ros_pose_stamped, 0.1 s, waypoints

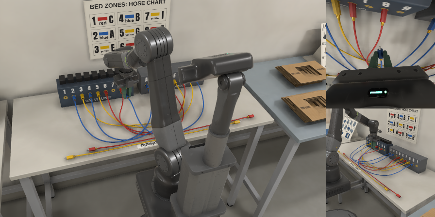R 519 76 102, 0 0 -100, 23 -97 0, 15. Base. Camera -611 331 1006, 71 -28 -65, -33 -94 6
pose: {position: {x: 0.5194, y: 0.0758, z: 0.1020}, orientation: {x: -0.993, y: -0.116, z: 0.001, w: 0.002}}
gripper: {position: 0.0148}
base: {forward: 0.0000, left: 0.0000, turn_left: 0.000}

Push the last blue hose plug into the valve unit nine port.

pose: {position: {x: 0.5759, y: 0.0404, z: 0.0720}, orientation: {x: -1.000, y: -0.029, z: -0.002, w: -0.001}}
gripper: {position: 0.0000}
base: {forward: 0.0002, left: 0.0000, turn_left: 0.000}
